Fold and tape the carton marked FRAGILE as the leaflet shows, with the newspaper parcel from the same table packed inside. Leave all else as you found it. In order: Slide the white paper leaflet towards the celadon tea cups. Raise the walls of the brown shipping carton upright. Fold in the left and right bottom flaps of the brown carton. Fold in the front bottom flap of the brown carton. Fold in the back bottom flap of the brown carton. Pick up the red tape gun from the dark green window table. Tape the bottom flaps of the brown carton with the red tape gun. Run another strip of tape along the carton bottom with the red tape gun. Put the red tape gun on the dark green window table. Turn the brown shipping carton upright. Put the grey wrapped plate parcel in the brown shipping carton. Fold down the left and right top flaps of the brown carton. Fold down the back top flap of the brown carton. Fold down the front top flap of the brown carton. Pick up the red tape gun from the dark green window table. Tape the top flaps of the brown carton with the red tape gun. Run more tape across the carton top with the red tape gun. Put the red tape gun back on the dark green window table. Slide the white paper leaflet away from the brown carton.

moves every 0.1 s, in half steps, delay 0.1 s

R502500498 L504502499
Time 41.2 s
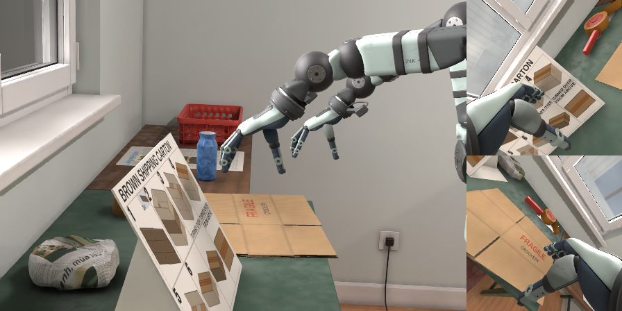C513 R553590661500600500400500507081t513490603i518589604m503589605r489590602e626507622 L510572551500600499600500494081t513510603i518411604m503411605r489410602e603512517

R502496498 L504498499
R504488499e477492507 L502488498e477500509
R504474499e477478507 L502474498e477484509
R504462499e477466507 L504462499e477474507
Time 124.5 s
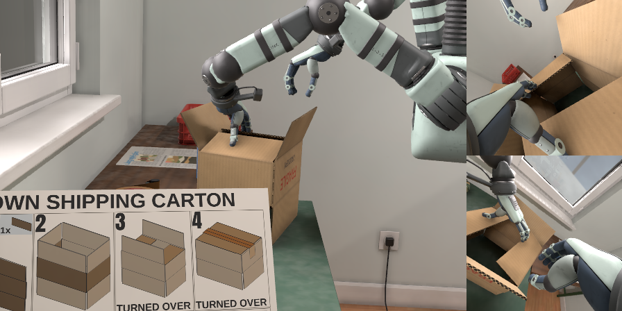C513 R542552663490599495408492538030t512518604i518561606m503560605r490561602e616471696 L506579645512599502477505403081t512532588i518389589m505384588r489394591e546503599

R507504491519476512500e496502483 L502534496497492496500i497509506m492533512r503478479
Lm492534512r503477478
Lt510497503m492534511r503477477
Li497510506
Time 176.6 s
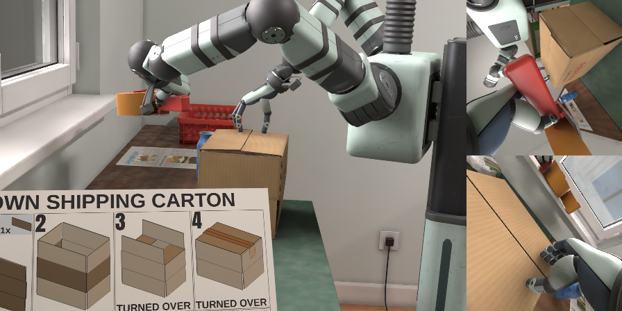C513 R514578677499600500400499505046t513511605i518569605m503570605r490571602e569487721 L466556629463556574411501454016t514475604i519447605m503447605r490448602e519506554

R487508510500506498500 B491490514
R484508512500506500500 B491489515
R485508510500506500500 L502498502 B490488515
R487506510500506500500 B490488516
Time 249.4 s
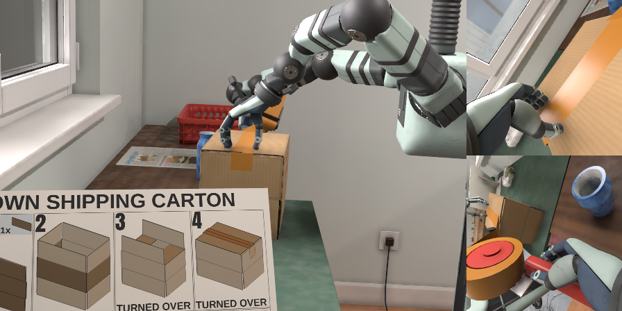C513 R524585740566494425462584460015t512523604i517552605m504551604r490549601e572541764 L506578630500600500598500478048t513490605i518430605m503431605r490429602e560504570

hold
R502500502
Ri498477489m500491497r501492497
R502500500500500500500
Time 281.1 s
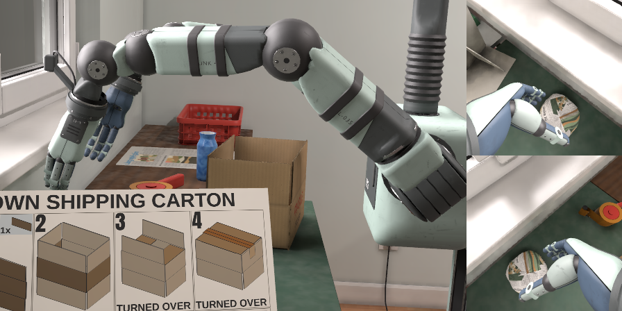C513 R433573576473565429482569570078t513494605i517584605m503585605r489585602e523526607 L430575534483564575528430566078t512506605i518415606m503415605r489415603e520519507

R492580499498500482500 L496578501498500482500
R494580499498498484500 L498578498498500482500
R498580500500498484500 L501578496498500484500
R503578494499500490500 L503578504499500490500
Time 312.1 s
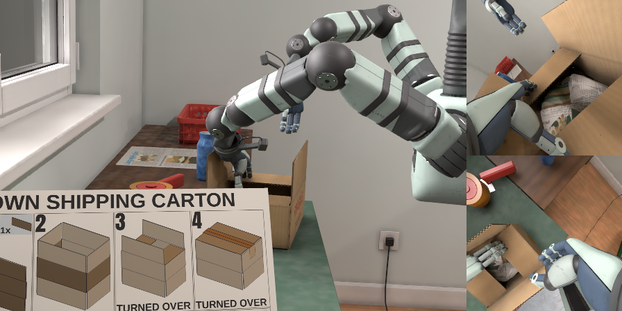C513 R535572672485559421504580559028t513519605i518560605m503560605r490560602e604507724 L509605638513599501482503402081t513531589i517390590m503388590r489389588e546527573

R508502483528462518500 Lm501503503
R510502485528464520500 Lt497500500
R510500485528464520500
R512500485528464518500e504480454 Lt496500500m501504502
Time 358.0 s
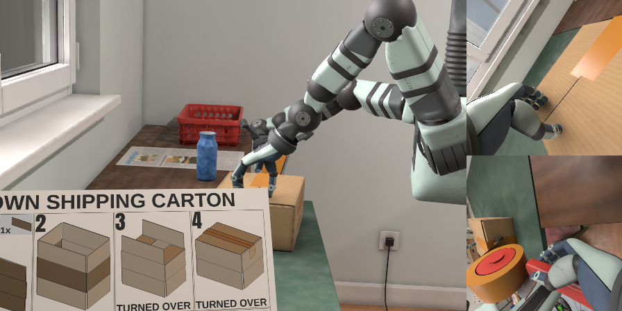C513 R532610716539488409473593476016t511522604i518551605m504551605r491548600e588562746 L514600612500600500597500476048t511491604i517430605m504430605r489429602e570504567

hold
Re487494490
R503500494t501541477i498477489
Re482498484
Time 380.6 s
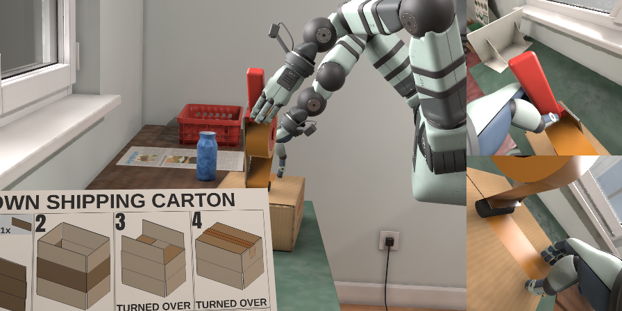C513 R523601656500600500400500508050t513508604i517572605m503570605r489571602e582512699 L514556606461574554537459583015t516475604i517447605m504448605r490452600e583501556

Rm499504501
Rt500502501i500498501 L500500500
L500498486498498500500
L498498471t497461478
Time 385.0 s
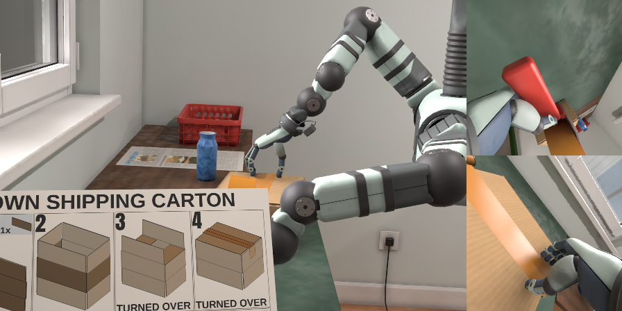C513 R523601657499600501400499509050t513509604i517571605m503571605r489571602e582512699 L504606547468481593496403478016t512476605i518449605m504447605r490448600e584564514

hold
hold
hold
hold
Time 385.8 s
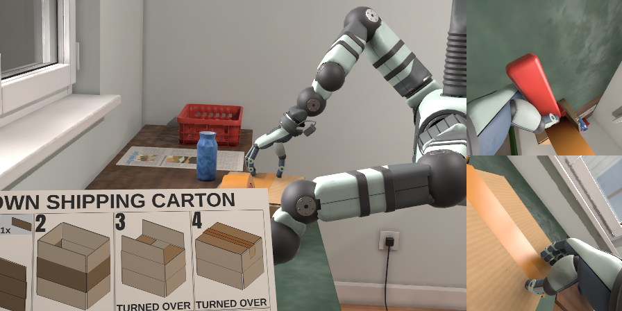C513 R523601657499600500400499509050t513508604i517571605m503571605r489571602e582512699 L504606547468481593496403478016t515476605i517448605m504448605r490451599e584564514

hold
Rt500498500 L505500509498502504500
L506504515493502507500
L508502517495500505500
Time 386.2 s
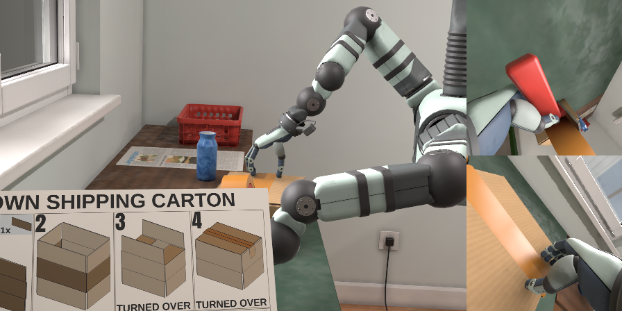C513 R523601657500600500400500509049t513509605i517571605m503571605r489571602e582512699 L504607548469482593497402480016t515476605i517448605m504448605r490451599e585564514

L510496517499500504500t504459477i500526487m500509496r500504499
L510494519
L507496521
hold
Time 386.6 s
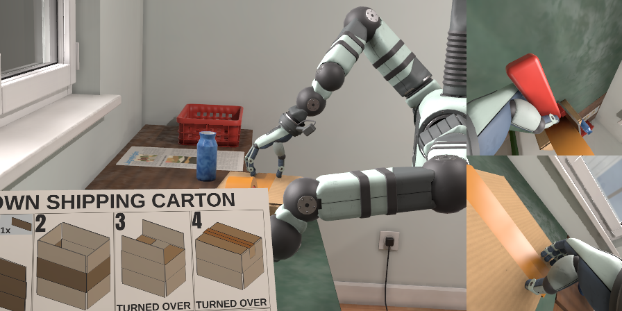C513 R523601657500600500400500509050t513508605i517571605m503570605r489571602e582512699 L505607550469483594500402482016t514476605i517448605m504448604r489451600e587566513

Rt500498499 L506496513
hold
hold
Rt501500500m501501501
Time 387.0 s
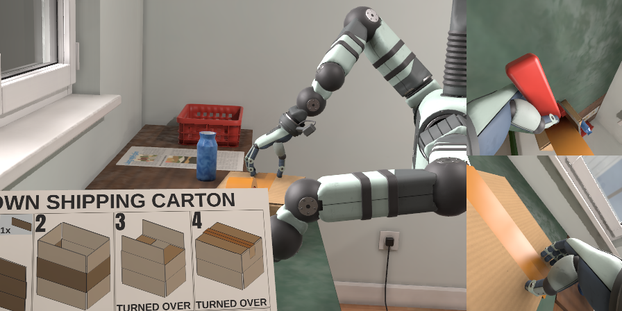C513 R523601657499600501400499509051t512507604i517571605m503570605r489571602e582512699 L505607551469483594500402482016t514476605i517448605m504448604r489451600e587566513

Rt501501500
hold
L504496501t503459477m500509497r501505498
Rm501502501 L503498492
L503506492
L504512497
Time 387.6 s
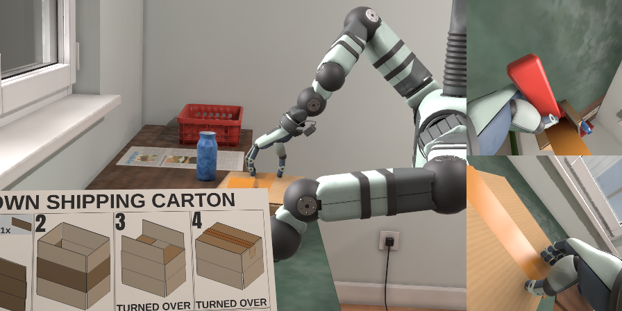C513 R523601657499600500400499509051t513507604i517571605m504570605r489571602e582512699 L504608550470483594500402482016t513476605i518448605m504448605r490450600e586565513

L504516501
Rm500502501 L506516503
L507508507
L508498513
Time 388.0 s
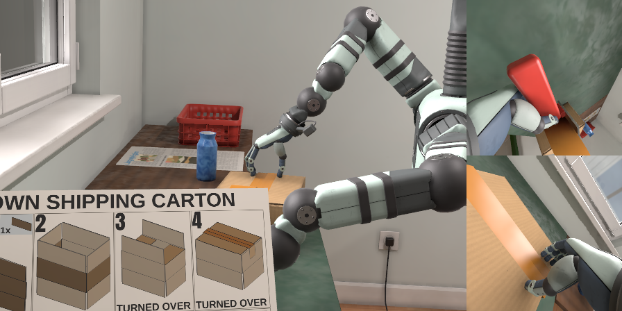C513 R523601657499600501400499509051t513507604i517571605m504570605r489571602e582512699 L504612550470483594500402482016t513476605i518448605m504448605r490450600e585566513

L508496515
L506498513
L506496513
hold
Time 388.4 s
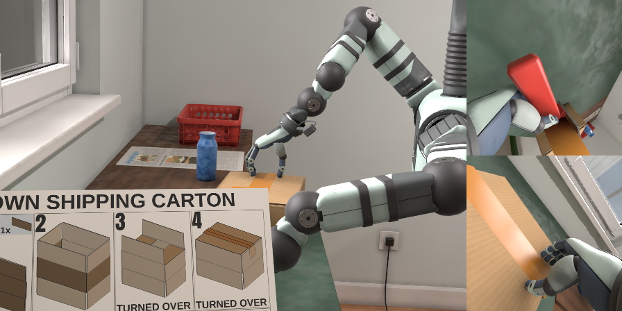C513 R523601657499600501400499509051t513507604i517571605m503571605r489571602e582512699 L505612551469483594500402482016t513476605i518448605m504448605r490450600e586567513

hold
L505494507
L504494501
L503494494
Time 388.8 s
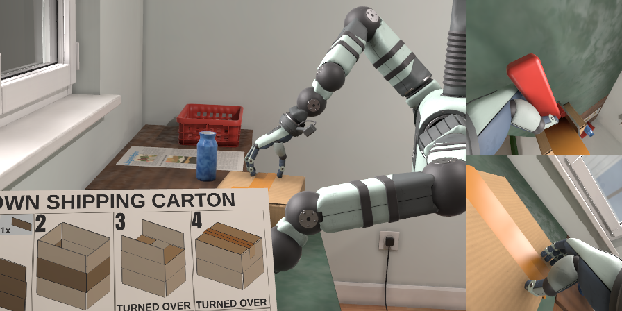C513 R523601657499600501400499509051t513507604i517571605m503571605r489571602e582512699 L505612551470483594499402482016t513476605i518448605m504448605r490449600e586566513

L501498492500500498500
L503508494497500496500
L504514501495500495500
L505508509497500496500
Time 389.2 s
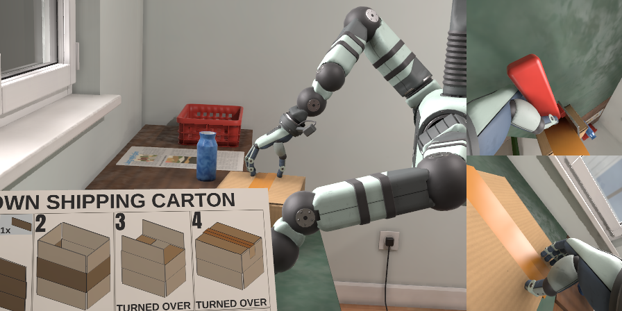C513 R523601657499600501400499509051t513507604i517571605m503571605r489571602e582512699 L504614549470487594497401485016t512476605i518448605m504447605r490449600e584564514

L506500515
L506496517
L506496513
L508494513
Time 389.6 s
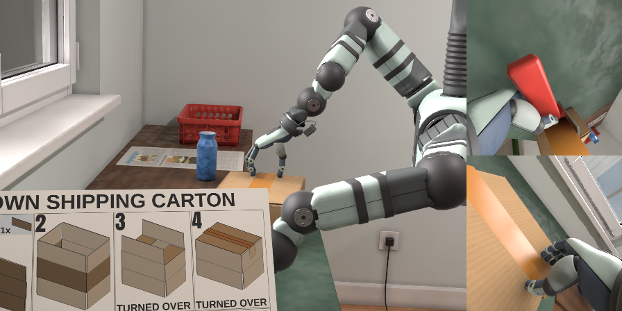C513 R523601657499600501400499509051t513507604i517571605m503571605r489571602e582512699 L504615551469488594496401486016t512476605i518448605m504448605r490449600e584565514

Rm501502501
hold
hold
L506494503
L505494495
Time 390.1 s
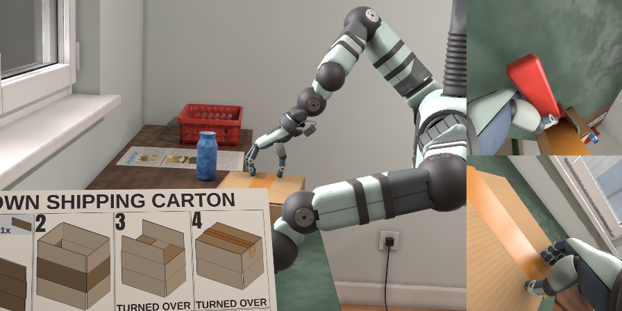C513 R523601657499600501400499509051t513507604i517571605m503571605r489571602e582512699 L505615551469488594496401486016t512476605i518448605m504448605r490449600e585565514

L503494490
L504492486
L502480482500500502500
L501466480496500501500
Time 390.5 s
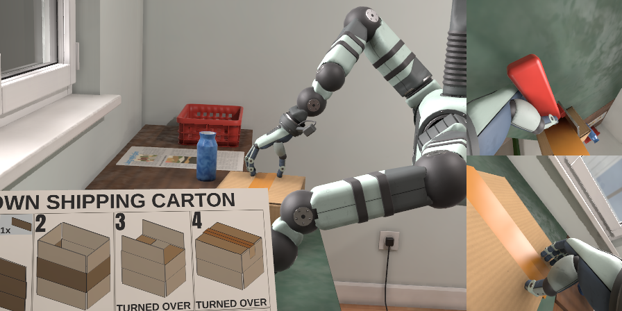C513 R523601657499600501400499509051t513507604i517571605m504571605r489571602e582512699 L504614549469488594496401486016t512476605i518448605m504447605r490449600e583563514

L499458478494500501500
L498458482496504501500
L505454495496514503500
L513448506493524507500
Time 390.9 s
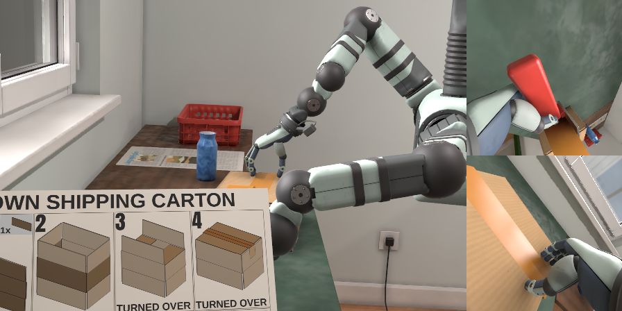C513 R523601657499600501400499509051t513507604i517571605m503571605r489571602e582512699 L503606544472492596497400491016t512476605i518448605m504447605r490449600e580557516

L515444512493530509500e453444534
L514444514493532507500e446440544
L512446514493532507500e447440550
L513446512493530507500
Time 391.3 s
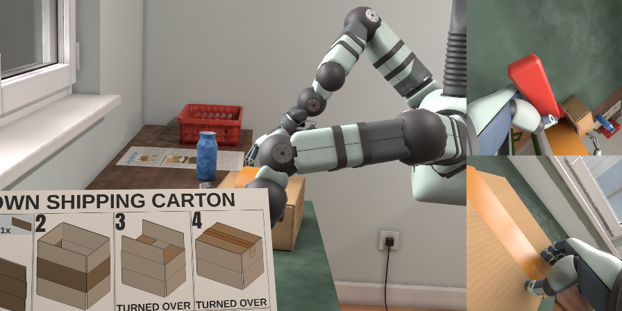C513 R523601657499600501400499509051t513507604i517571605m503571605r489571602e582512699 L506595545494498600502400498016t512476605i518448605m504447605r490449600e571544524

L513446512493530507500
L511448511493530507500
L509468509496518503500t506460478
L507488507500506500500
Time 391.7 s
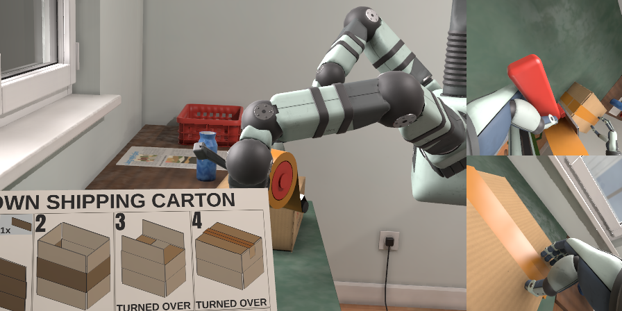C513 R523601657499600501400499509051t513507604i517571605m503571605r489571602e582512699 L508584547516506599508400504016t512476605i518448605m504447605r490449600e566533532

Rm500502502
hold
hold
hold
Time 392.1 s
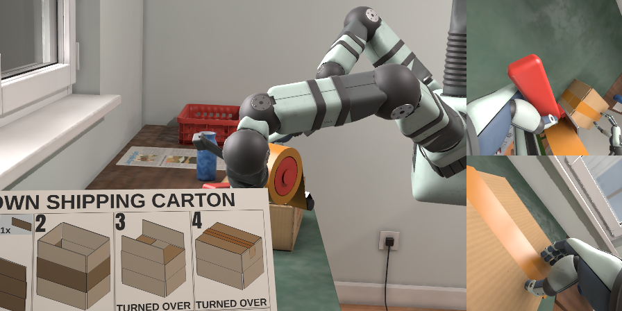C513 R523601657499600501400499509051t513507604i517571605m503571606r489571602e582512699 L509583547517505598508400504016t512476605i518448605m504447605r490449600e566533533

L501502504
hold
L503502504
L503500504
Rm501503500
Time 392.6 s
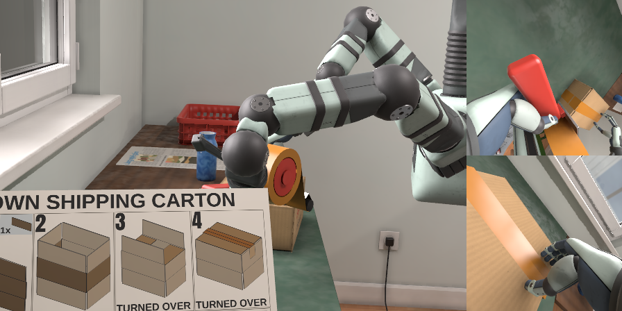C513 R523601657499600501400499509051t513507604i517571605m503570606r489571602e582512699 L508584547517505598508400504016t512476605i518448605m504447605r490449600e566533532

hold
L502510502504492497500
L496532499507480493500
Rt499501501 L494548497509472491500
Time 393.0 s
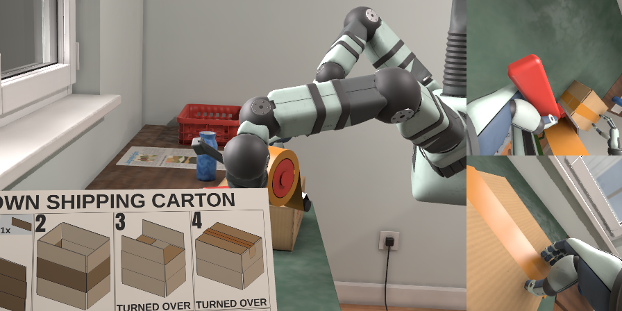C513 R523601657499600501400499509051t513508604i517571605m504571605r489571602e582512699 L507587547510503599506400503016t512476605i518448605m504447605r490449600e567537530

Ri500499500 L495552495511468491500t507460477
L497552496511468491500
L495554495509470491500
L495554495509470491500
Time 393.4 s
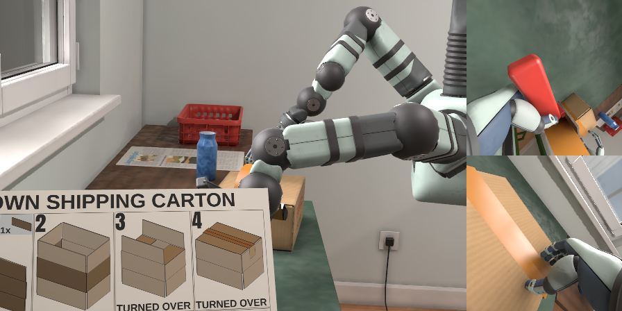C513 R523601657500600501400500509050t512508605i517570605m504572605r489571602e582512699 L505599545487496599500400496016t513476605i518448605m504447605r490449600e574551520

Rm500501501 L495550493511468491500
L500542500511474493500
L506534513508488497500
L509530525508496499500
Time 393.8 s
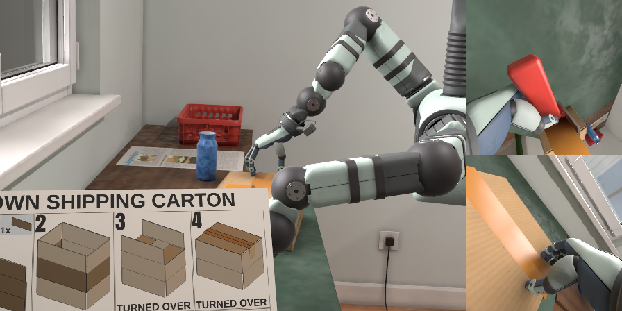C513 R523601657500600501400500509050t512508605i517570605m503571605r489571602e582512699 L503609545470491595497401490016t513476605i518448605m504447605r490449600e581561515

L511528528508498499500
Rt500500499m500501501 L509522521
L507508511504500499500
hold
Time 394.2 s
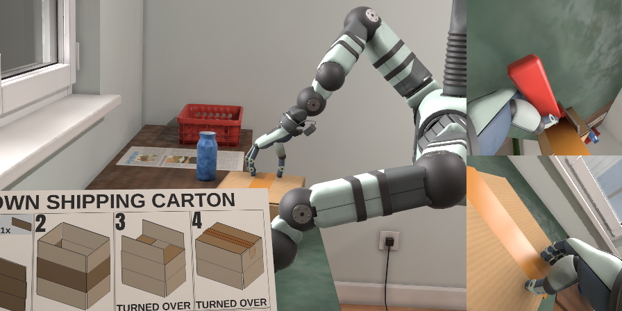C513 R523601657500600500400499509050t512508604i517570605m503571605r489571602e582512699 L504614549469488594496401486016t513476605i518448605m504447605r490449600e583564514

Rm500501501 L504496502502500500500
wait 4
L504494501
hold
hold
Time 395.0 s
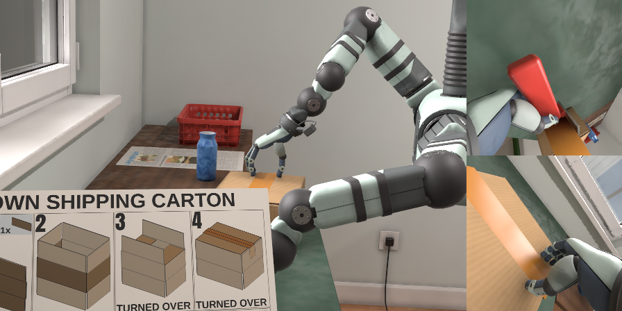C513 R523601657499600501400499508050t512508604i517570605m503571605r489571602e582512699 L504614549470488594496401486016t513476605i518448605m504447605r490449600e583564514

hold
L505494509
L506494517
L508496519
L508496517
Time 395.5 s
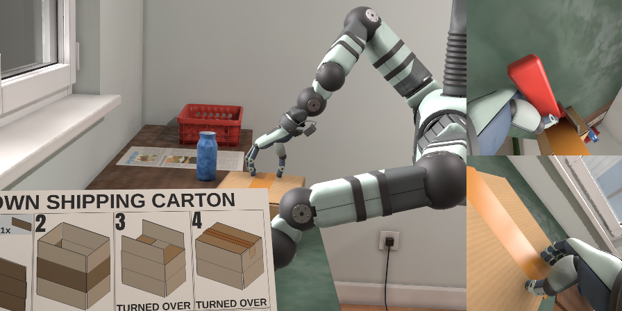C513 R523601657499600501400499508050t512508604i517570605m503571605r489571602e582512699 L504614551470488595496401486016t513476605i518448605m504447605r490449600e584565514

L506496513
Rm501500500
hold
hold
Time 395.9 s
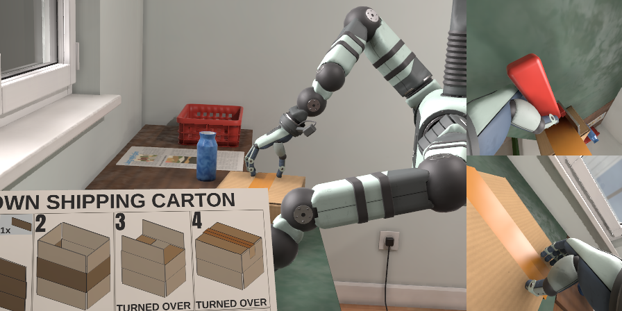C513 R523601657499600501400499509050t512508604i517570605m503571605r489571602e582512699 L504614552469488594496401486016t514476605i518448605m504448605r490450600e585565514

Rt500500501
hold
L505494509
L504494501
Rt501499500m500500501 L501494494t504460478m500510496
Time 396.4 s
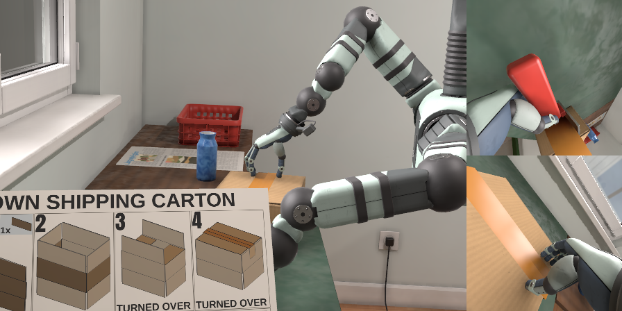C513 R523601657500600500400500509049t512509605i517570605m504571605r489571602e582512699 L504614551469488594496401486016t514476605i518448605m504448605r490450600e584565514

L500494488
L500492484
L500480482500502502500
L498464482496502501500
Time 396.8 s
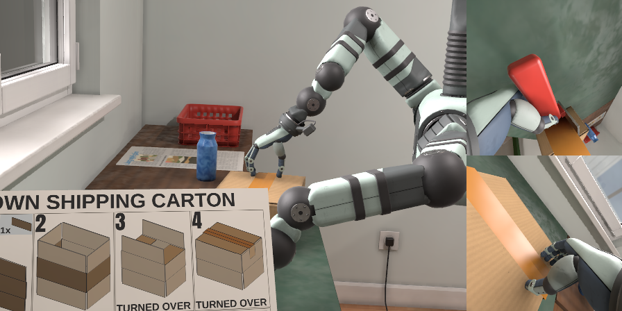C513 R523601657500600500400500508050t512508605i517570605m504571605r489571602e582512699 L503612548470488595496401487016t513476605i518448605m504448605r490449600e582563515

L496460481496500501500
L498462482496502501500
L505458493494514503500
Rm499501501 L511450505493526507500
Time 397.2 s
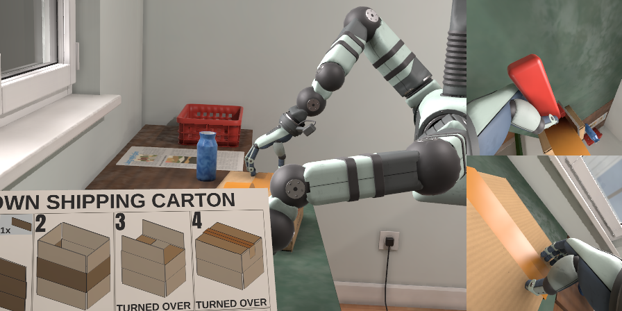C513 R523601657500600501400500508050t512508605i517570605m504571605r489571602e582512699 L503604544475493597497400492016t513476605i518448605m504448605r490449600e578557517

Rt501499500 L514446514493530509500
L516448516493530507500
L516446516493530507500
L516446516493532507500
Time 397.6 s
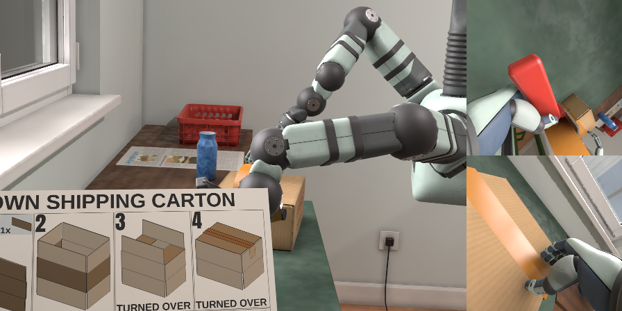C513 R523601656499600500400499508050t512508605i517570605m503570605r489571602e582512699 L506593546497499600503400499016t513476605i518448605m504447605r490449600e570544524

L516450514493532507500
Rt501500500 L515456512493528507500
L511472507498518504500
hold
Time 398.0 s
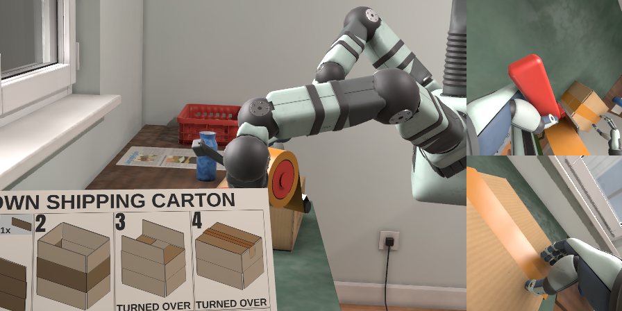C513 R523601657499600500400499508050t513508605i517570605m503571605r489571602e582512699 L508584547517505598508400504016t513476605i518448605m504447605r490449600e565534533

Rt501500500
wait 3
Rm500501500
L503500506
hold
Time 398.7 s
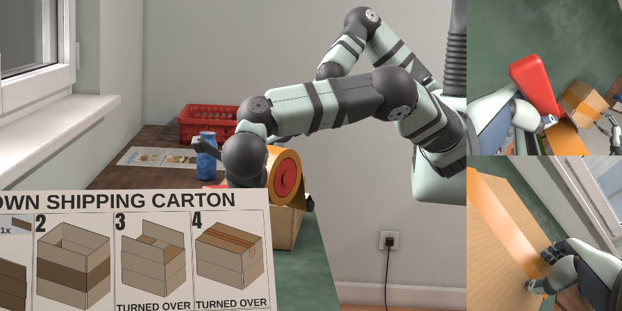C513 R523601656499600500400499508050t513508604i517570605m503571605r489571602e582512699 L508584547517505598508400503016t513476605i518448605m504447605r490449600e565534533

hold
Rm500501501
hold
L502510502502492498500
L498530500507480495500
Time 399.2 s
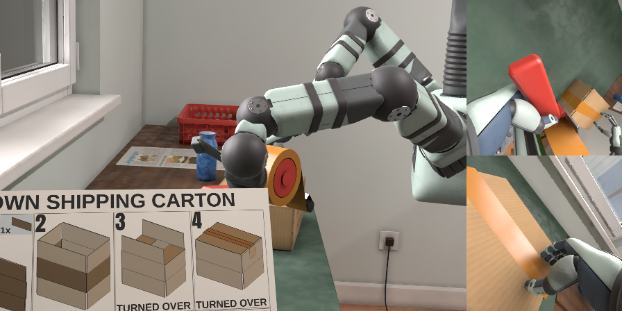C513 R523601657500600500400500508050t513508604i517570605m504571605r489571602e582512699 L508585548515505599508400504016t513476605i518448605m504447605r490449600e566535532

L494544497511472491500
L493550495513470492500
L494550497511468491500
L496548498511468491500
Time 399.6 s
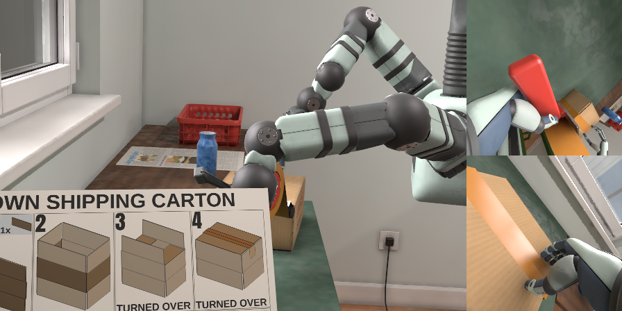C513 R523601657500600500400500508050t513508604i517570605m503571605r489571602e582512699 L505596546493497600502400497016t513476605i517448605m504447605r490449600e571548522

L496546498513470492500
L496546498513470494500
Rm500500501 L499540504511474493500
L502534512511486495500
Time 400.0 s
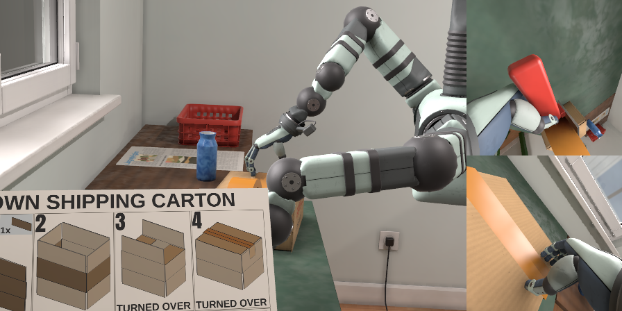C513 R523601657500600500400500508050t513508604i517570605m503571605r489571602e582512699 L503606545472490595498401489016t513476605i517448605m504447605r490449600e581561515

L507530523510496497500
Rt499500500 L511528528510500499500
L511522526508500499500
Rt500501500 L507508521
